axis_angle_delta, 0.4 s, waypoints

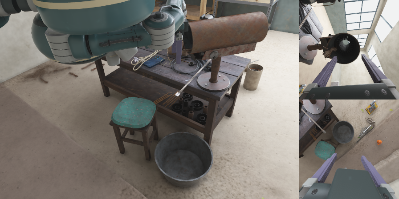R 349 2 1030, 0 0 -100, 0 -100 0, 80. L 380 341 964, 100 7 2, -2 0 100, 80. Camera 198 -719 1421, 3 77 -64, 99 -10 -8

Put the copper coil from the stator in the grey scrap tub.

right position: 0.0 0.0 -9.5
left position: 0.0 0.0 -9.5
